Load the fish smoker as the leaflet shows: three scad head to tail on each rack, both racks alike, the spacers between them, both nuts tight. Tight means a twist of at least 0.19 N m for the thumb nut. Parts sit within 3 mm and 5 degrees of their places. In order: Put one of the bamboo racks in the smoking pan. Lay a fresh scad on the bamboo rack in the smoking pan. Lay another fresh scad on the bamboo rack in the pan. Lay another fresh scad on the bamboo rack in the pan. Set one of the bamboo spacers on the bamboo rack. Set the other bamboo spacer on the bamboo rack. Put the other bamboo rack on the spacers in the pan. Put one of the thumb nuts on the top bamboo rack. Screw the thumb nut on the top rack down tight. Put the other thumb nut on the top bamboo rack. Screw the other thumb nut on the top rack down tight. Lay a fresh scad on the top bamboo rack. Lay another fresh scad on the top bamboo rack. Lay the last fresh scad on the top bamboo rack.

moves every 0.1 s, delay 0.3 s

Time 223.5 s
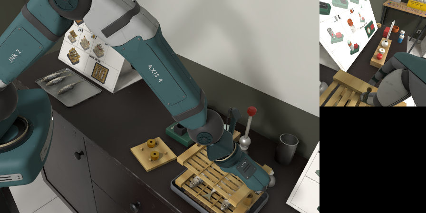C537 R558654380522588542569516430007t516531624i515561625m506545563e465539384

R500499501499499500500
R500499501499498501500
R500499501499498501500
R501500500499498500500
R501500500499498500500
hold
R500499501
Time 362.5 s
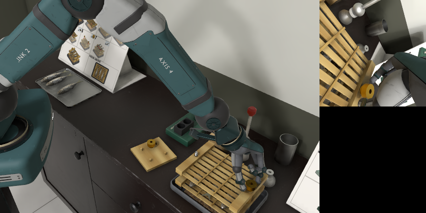C537 R558658383521586453580513559023t515520624i515574625m506543574e467541390

R497502501489489490500
R498501500493494494500
hold
R500500499500500499500
hold
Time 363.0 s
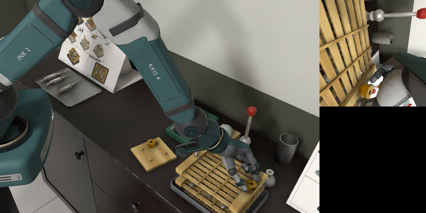C537 R558658383545569444568513572023t515520624i515574625m506543574e468541391

hold
Rt500504500i500495500
Ri500491500
Ri500496500
Rt500503500i500496500
Rt500503500i500497500
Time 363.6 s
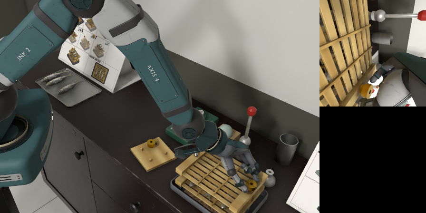C537 R558658383546569444569513572021t515522624i515572625m506543574e468541391

Rt500503500
Rt500499500i500499500
Rt500505499i501495499m500500499
Rt501511498i502489497m500500497
Rt501515496i502486495
